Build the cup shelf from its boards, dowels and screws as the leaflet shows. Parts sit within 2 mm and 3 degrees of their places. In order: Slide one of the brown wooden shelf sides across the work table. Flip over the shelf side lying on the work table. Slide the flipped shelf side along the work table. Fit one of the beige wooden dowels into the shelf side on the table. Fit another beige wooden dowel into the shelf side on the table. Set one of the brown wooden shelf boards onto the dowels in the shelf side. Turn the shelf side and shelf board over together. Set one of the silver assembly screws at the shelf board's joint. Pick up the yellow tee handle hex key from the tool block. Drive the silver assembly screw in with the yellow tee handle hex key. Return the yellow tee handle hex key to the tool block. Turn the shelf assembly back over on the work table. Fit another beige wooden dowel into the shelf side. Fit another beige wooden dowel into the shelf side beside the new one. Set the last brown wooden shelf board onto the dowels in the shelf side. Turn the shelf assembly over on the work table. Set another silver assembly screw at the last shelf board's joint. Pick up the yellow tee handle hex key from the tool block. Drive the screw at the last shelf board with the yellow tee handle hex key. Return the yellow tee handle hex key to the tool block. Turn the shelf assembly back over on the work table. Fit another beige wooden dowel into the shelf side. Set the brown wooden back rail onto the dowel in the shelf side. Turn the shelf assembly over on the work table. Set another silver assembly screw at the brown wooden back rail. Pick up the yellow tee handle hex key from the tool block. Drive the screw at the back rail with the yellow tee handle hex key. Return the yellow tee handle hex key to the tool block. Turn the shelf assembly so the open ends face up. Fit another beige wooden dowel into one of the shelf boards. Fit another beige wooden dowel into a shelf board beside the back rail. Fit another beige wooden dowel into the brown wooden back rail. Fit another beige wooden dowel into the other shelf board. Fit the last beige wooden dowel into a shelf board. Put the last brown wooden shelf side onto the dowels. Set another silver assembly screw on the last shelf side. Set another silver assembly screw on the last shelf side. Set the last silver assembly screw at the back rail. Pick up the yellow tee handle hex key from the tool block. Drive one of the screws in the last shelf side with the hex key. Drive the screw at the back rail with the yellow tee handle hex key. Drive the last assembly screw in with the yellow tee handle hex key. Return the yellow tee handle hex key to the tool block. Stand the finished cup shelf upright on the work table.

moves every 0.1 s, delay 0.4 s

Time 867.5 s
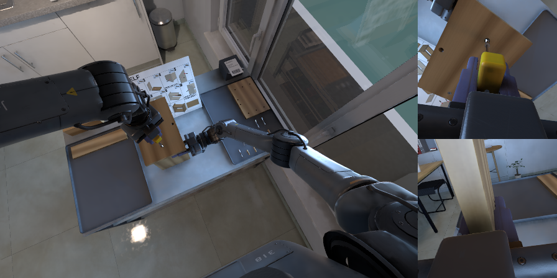C571 R461694301409499460460500591020e564634289 L459639301499600499426499433026e420529250

L500506499500555499500e498504501
L501506499500555500500
L501506499500555500500e498504502
L501506499500555499500
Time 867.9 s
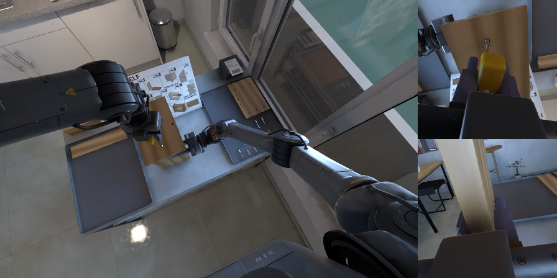C571 R461694301409499460460500591020e564634289 L459639301499600499400499508026e420529250

L500506499500554499500e498504501
L500506499500555499500e498505501
L500506500500555500500e498505502
L501507500500555500500
